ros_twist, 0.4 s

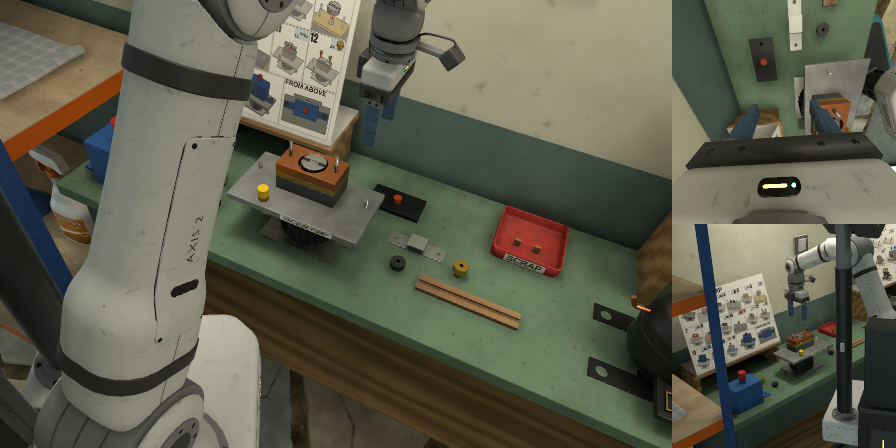R 359 453 198, -1 0 -100, -49 -87 0, 72. Base. Camera 206 -188 648, 11 68 -72, 99 -8 8

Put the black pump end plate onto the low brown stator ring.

twist: {linear: {x: 0.134, y: 0.040, z: -0.208}, angular: {x: 0.00, y: 0.00, z: 0.00}}
gripper: {position: 0.072}
cmd_vel: {linear: {x: 0.000, y: 0.000}, angular: {z: 0.000}}
